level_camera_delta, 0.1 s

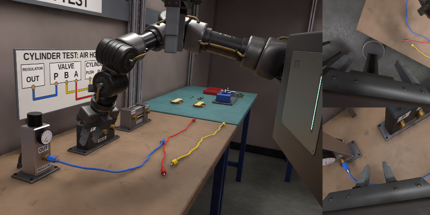R -200 303 816, -34 90 28, 65 1 76, 34. L 26 6 550, 0 100 0, 16 0 99, 110. Camera 403, 1 23 97, 100 -6 0

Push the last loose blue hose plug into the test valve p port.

R539501550498520497500 L500500500
